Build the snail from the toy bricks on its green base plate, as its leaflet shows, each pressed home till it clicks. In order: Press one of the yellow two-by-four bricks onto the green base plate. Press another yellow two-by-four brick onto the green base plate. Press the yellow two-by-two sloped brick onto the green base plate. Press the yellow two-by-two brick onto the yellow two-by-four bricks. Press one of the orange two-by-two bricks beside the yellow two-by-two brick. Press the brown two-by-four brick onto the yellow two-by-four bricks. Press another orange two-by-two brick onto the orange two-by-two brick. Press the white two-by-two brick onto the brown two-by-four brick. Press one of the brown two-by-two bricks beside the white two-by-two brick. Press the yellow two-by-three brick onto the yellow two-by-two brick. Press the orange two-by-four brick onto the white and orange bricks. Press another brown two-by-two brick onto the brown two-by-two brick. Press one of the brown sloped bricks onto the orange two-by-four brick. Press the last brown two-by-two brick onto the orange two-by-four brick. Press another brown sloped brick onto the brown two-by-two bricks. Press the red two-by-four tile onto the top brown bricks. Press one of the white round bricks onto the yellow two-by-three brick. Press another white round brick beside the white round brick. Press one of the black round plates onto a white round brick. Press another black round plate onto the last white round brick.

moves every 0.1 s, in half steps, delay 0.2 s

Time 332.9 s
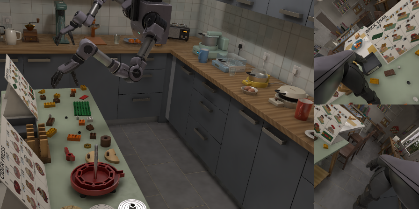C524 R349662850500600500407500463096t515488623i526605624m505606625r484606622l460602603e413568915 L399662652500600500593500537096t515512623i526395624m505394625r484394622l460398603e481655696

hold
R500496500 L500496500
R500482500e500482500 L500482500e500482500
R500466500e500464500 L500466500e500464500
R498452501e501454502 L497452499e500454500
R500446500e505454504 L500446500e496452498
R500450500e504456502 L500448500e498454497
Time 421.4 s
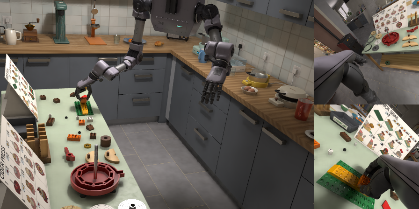C524 R409709717500600500404500472025t514526624i522566625m505566625r488543556l472540551e478657792 L574640601500600500542500591096t515512623i526395624m505394625r484394622l460398603e602633690

R500506502
R502504500
hold
hold
hold
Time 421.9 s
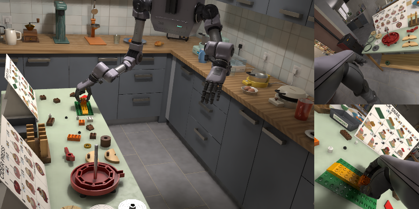C524 R409712717500600500404500472025t514526624i522566625m505566625r488543556l472540551e478657792 L574640601500600500542500591096t515512623i526395624m505394625r484394622l460398603e602633690

R500510500t507540482
R500518500
R500522500
R502522500
Rt505541482
hold
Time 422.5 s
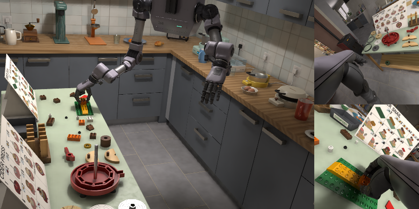C524 R409713717500600500404500471025t514525624i522565625m505565625r488543556l472540551e478657792 L574640601500600500542500591096t515512623i526395624m505394625r484394622l460398603e602633690

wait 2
R505512503
R505504503
R503504503500500500500
R503502503
hold
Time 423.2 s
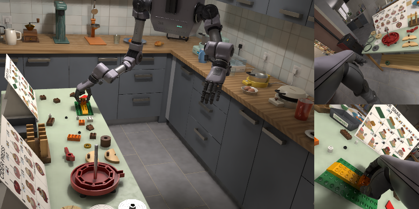C524 R409713717500600500404500472025t514525624i522565625m505565625r488543556l472540551e478657792 L574640601500600500542500591096t515512623i526395624m505394625r484394622l460398603e602633690

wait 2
R500502500t503522494i499489497m500490496
R502500500t499500500i500499500m500499500
Rt500499500i500501500m500501500
hold
Rt500500499i500501500m500501500
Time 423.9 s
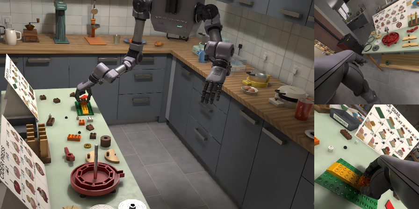C524 R409713717500600500404500472028t513523624i522566626m505566625r488543556l472540551e478657792 L574640601500600500542500591096t515512623i526395624m505394625r484394622l460398603e602633690

Ri500501500m500501500
Rt500496500i500505500m500505500r500500501
Rt501494500i501508500m500509500r500498505l500499504
Rt501492500i501510500m500511500r500499505l501497505
Rt501495500m500507500r500499505l501498506
Rr500499505l500499505
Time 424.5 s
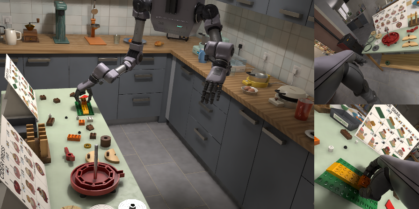C524 R409713717500600500404500472040t514518624i523573626m505574625r488541558l472539552e478657792 L574640601500600500542500591096t515512623i526395624m505394625r484394622l460398603e602633690

R498486500500502500500t501500501r500499505
R498464500500504500500l500500502
R481450501500512500500r500500502l500500501
R456454503500520500500t500501500
R429468502500526500500
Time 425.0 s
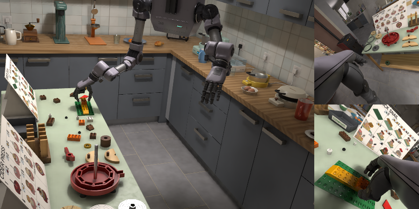C524 R409709717500600500403500474049t515515625i523578626m505579625r489540565l473538559e478657792 L574640601500600500542500591096t515512623i526395624m505394625r484394622l460398603e602633690

R415484503500528500500
R415496503500528500500
R421504502502526500500
R442514500502522500500
R463524499500518500500
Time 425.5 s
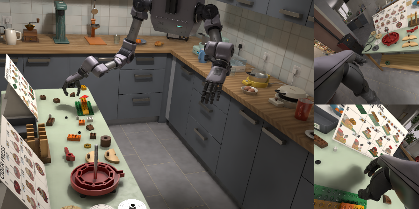C524 R390703718500600500400500497048t515515625i523578626m505579625r489540566l473538559e464654787 L574640601500600500542500591096t515512623i526395624m505394625r484394622l460398603e602633690

R482522499
R494510500500504502500
hold
hold
hold
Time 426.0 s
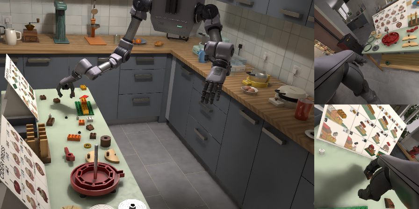C524 R383707718500600500400500508048t515516625i523578626m505579625r489540566l473538559e458652781 L574640601500600500542500591096t515512623i526395624m505394625r484394622l460398603e602633690

B504498506
B513494520
B526489538
B536484553
B542482561
B543482562
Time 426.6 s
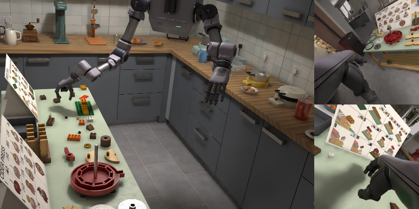C524 R382707706499600500400499503048t515516625i523578626m505579625r489540566l473538559e454652773 L579640600500600500537500593096t515512623i526395624m505394625r484394622l460398603e603633690

B537485553
R501502503 B526489539
B513494521
hold
hold
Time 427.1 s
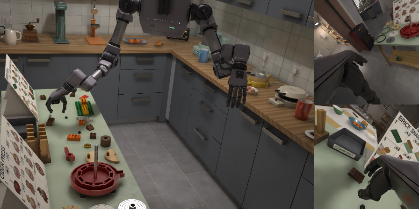C524 R385707661499600500401499483048t515516625i523578626m505579625r489540566l473538559e442652741 L599640595500600500518500598096t515512623i526395624m505394625r484394622l460398603e605633689

hold
hold
hold
R479498493500508500500
R458500485500516500500
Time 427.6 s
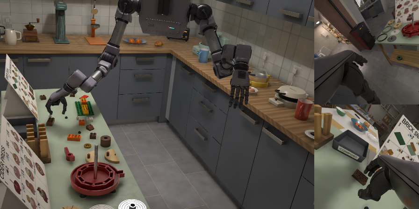C524 R385707659500600500402499482048t515516625i523578626m505579625r489540566l473538559e442652740 L600640596500600500517500599096t515512623i526395624m505394625r484394622l460398603e605633689

R452502480500518500500
R467510486500514500500
R483510493
hold
hold
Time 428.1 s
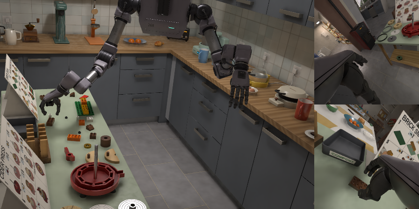C524 R377708656500600500400500493048t515515625i523578626m505579625r489540566l473538559e438648732 L600640596500600500517500599096t515512623i526395624m505394625r484394622l460398603e605633689

hold
hold
R501522503500502500500t500502500i500498500m500498500
R502544505t500504500
R502550505t501512498i500494499m500494499r500500498l500500499
R499542502t500502500i500498500m500499500r500500501l500500501
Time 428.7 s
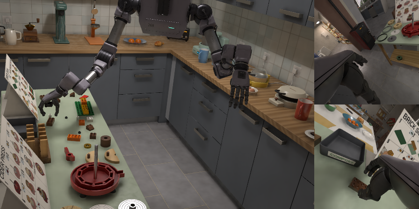C524 R376710656500600500400500494047t515516625i523578626m505578625r489540566l473538559e438648731 L600640596500600500517500599096t515512623i526395624m505394625r484394622l460398603e605633689

R498528499t500498500i500501500r500500501
R501514498l500500501
hold
hold
hold
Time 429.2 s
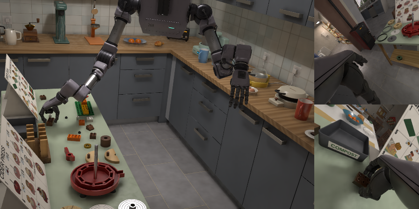C524 R376719657500600500400500494042t515519624i523576625m505576625r489540566l473538560e439647727 L600640596500600500517500599096t515512623i526395624m505394625r484394622l460398603e605633689

R500502500t500504500i500496500m500497500
R498504499t500506500i500495500m500495500
Ri500495500
Rt500505500i500495500m500495500
Rt500504500i500495500m500495500
Rt500504500i500495500m500495500
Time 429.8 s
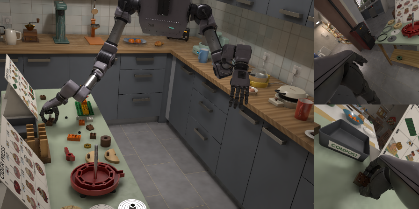C524 R376720656500600500400500494033t515523624i523571625m505571625r489540566l473538560e439647727 L600640596500600500517500599096t515512623i526395624m505394625r484394622l460398603e605633689

Rt500499500i500499500m500499500
Rt501515496i499493498m500494498r500500498l500500499
Rt503531489i499486496m500487495r500500497l500500497
Rt505541481i498480493m500481491
R502486501t505539482r500500497
R501462503t505539482i498478492m500480491r500500497l500500498
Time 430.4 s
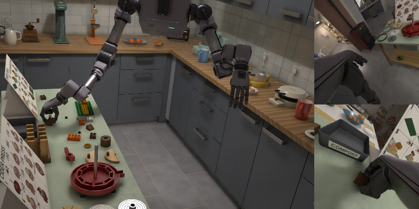C524 R376720656500600500400500494026t515526624i522568625m505568625r489540565l473538559e439647727 L600640596500600500517500599096t515512623i526395624m505394625r484394622l460398603e605633689

R508442514500496500500t505538483l500500498
R523432529500492500500r500500497l500500498
R540444550501490498500l500500498
R553462569501490498500
R559484579501490498500r500501497l500501498
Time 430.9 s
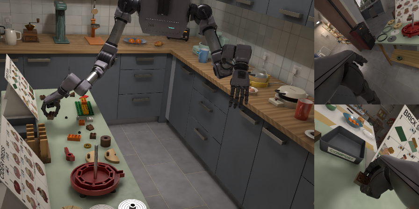C524 R378709659499600499400499492025t515527624i522568625m505568625r489540561l473538555e439650736 L600640596500600500517500599096t515512623i526395624m505394625r484394622l460398603e605633689

R563496584501488498500
R563502584500488500500
R560502582500490500500t506539482r500501499l500501498
R560502582501490498500
R560502582501490498500
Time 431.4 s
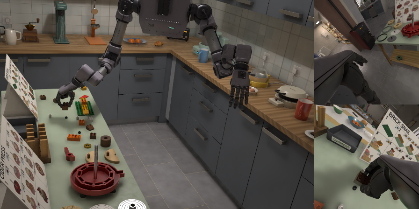C524 R394704679500600499402499482025t515527624i522567625m505568625r488541557l473539553e445655762 L600640596500600500517500599096t515512623i526395624m505394625r484394622l460398603e605633689

R557502578500490500500
R554502572500490500500
R545504560501492498500
R532506541
R519510524500498500500
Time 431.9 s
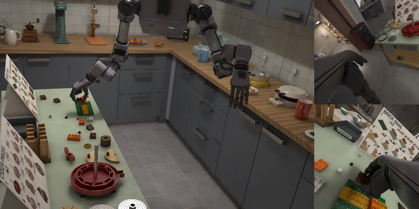C524 R409704699499600499404499473025t515528624i522568625m505568625r488542556l472539551e456653785 L600640596500600500517500599096t515512623i526395624m505394625r484394622l460398603e605633689

R508510509500498500500
R503508502
R501504498
R500504500
hold
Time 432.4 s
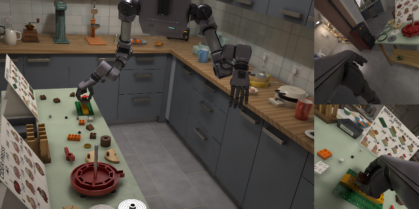C524 R414706705500600500404500471025t515528624i522568625m505568625r488542556l472539551e461651791 L600640596500600500517500599096t515512623i526395624m505394625r484394622l460398603e605633689

hold
hold
R500510500
R502522501500498500500
R502526501
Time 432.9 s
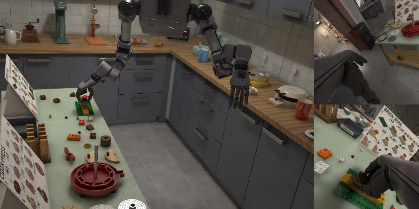C524 R414707705500600500404500471025t515528624i522568625m505568625r488542556l472539551e461651791 L600640596500600500517500599096t515512623i526395624m505394625r484394622l460398603e605633689

R501522503
R499516502
R500510500
R500506500
R500504500
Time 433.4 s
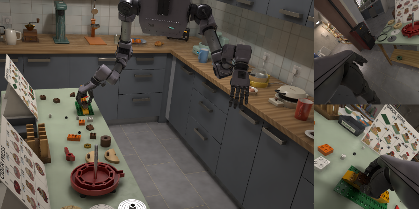C524 R414712706500600500405500470025t515528624i522568625m505568625r488542556l472539551e462651791 L600640596500600500517500599096t515512623i526395624m505394625r484394622l460398603e605633689

hold
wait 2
R502514501
R502524501
R501528503
R501530503
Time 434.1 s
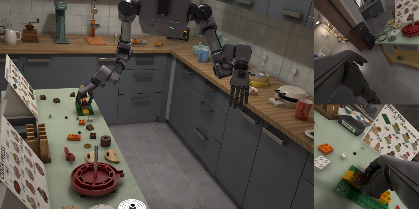C524 R414713705500600499405499470025t514527624i522567625m505567624r488542556l472539551e462651791 L600640596500600500517500599096t515512623i526395624m505394625r484394622l460398603e605633689

R502528501
hold
hold
R505522503
R505512503
R505500503
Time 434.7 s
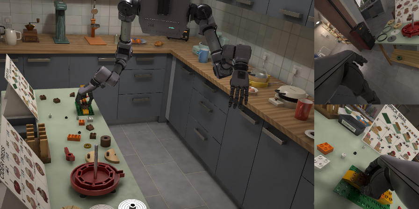C524 R413714705499600499405499470025t514525624i522565624m505565623r488542556l472539551e462651790 L600640596500600500517500599096t515512623i526395624m505394625r484394622l460398603e605633689

R503500502
R502500501
hold
hold
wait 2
R502500501
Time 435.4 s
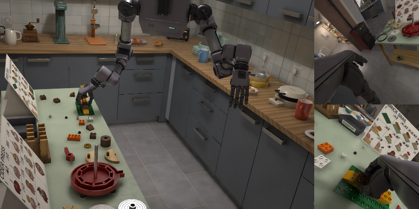C524 R414714706500600500405500470025t514526624i522566624m505566624r488542556l472539551e462651791 L600640596500600500517500599096t515512623i526395624m505394625r484394622l460398603e605633689

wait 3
Rt504532488i499485496m500486495r500501499l500501500
Rt501511498i500495499m500495499r500501500
Rt500499500i500501500m500501500r500499500l500499500
R500500500r500499501l500499500
Ri500501500
Rt500500499i500501500m500501500
Rt500498500i500503500m500503500
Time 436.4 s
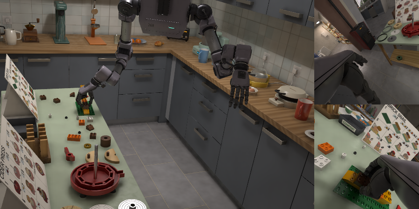C524 R414714706500600500405500470029t514523624i522567625m505568624r488542556l472539551e462651791 L600640596500600500517500599096t515512623i526395624m505394625r484394622l460398603e605633689

Rt501493499i501508500m500508500r500499502l500499502
Rt501491500i501511501m500511501r500499505l500499505
Rt501493500m500508501r500498506l500499506
Rt500497501i500504501r500499506l500499505
R498484499r500499504l500500504
R497460496t500501500i500499499r500500503
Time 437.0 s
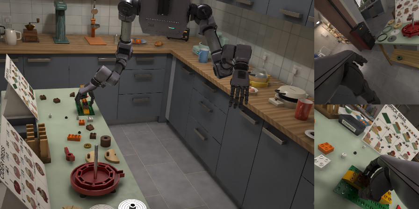C524 R414714706500600500405500470048t515515624i523578626m505578625r489541561l473538555e462651791 L600640596500600500517500599096t515512623i526395624m505394625r484394622l460398603e605633689

R495456472500502500500i500499499
R492470436
R490486412500504500500
R487494413
R488504427502502501500
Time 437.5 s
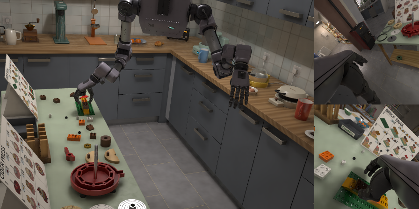C524 R413707700500600499404500471048t515515624i523578625m505579625r489540566l473538559e461653786 L600640596500600500517500599096t515512623i526395624m505394625r484394622l460398603e605633689

R492512445500502500500
R496512466500502500500
R499506486
hold
hold
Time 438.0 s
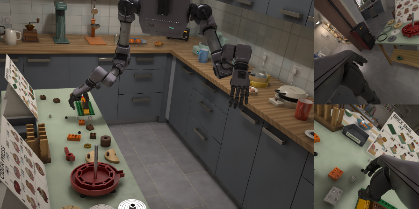C524 R410708682500600500404500473048t515515624i523578625m505579625r489540566l473538559e460656767 L600640596500600500517500599096t515512623i526395624m505394625r484394622l460398603e605633689

hold
B497505500
B491515500
B484526500
R503502502 B482530500
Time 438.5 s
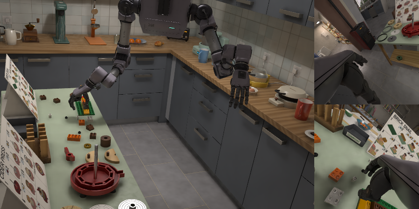C524 R411708683500600500404500473048t515515624i523578625m505579625r489540566l473538559e461656767 L601640596500600500517500599096t515512623i526395624m505394625r484394622l460398603e605633689

B487522500
hold
hold
hold
hold
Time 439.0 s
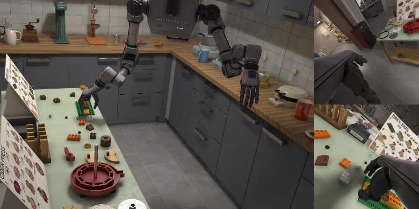C524 R423708687500600500404500473048t515515624i523578625m505579625r489540566l473538559e472656772 L612640601500600500517500599096t515512623i526395624m505394625r484394622l460398603e617633694

hold
hold
R497498480
R492496457500502500500
R488494431500504500500
R488498424500504500500
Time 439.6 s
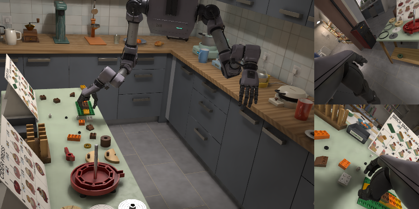C524 R422708686500600500404500473048t515515624i523578625m505579625r489540566l473538559e471657770 L612640600500600500517500599096t515512623i526395624m505394625r484394622l460398603e616633694

R490498421
R490498428500502500500
R493504448
R495508465500502500500
R499510486
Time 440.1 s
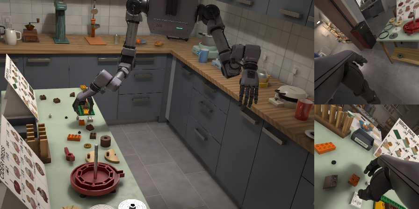C524 R419707667500600500403500476048t515515624i523578625m505579625r489540566l473538559e469656751 L612640600500600500517500599096t515512623i526395624m505394625r484394622l460398603e616633694

hold
hold
hold
hold
hold
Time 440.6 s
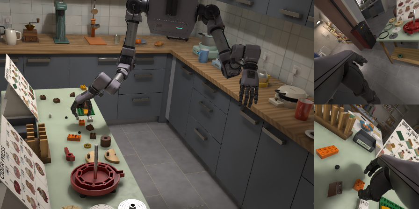C524 R418709663500600500403500477048t515515624i523578625m505579625r489540566l473538559e469655746 L612640600500600500517500599096t515512623i526395624m505394625r484394622l460398603e616633694

hold
R498500499
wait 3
R497524501500498500500t500502500i500499500m500498500
R497546501500496500500t500504500
R496552503t501514498i499493499m500493498r500500498l500500499
R497544501t500501500i500500501m500499500r500500501l500499500
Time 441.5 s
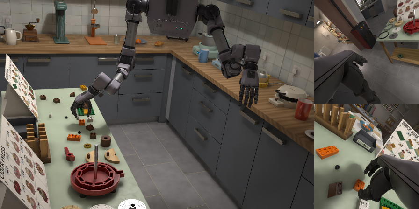C524 R418710662500600500403500476048t515515624i523578625m505579625r489540566l473538559e469655746 L612640600500600500517500599096t515512623i526395624m505394625r484394622l460398603e616633694

R497528501i500500501r500500501
R499514502
hold
R500500500
hold
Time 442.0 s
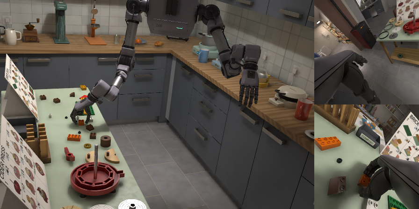C524 R417720663500600500403500475042t515519624i523576626m505576625r489540566l473537559e468655745 L612640600500600500517500599096t515512623i526395624m505394625r484394622l460398603e616633694

hold
R498500499t500503500i500495499m500497500
Rt500504500i499494499m500495500
Rt500504500i499494499
Rt500504500i500496500m500495500
Rt500503500i500497500m500495500
Rt500503500i500497500m500495500
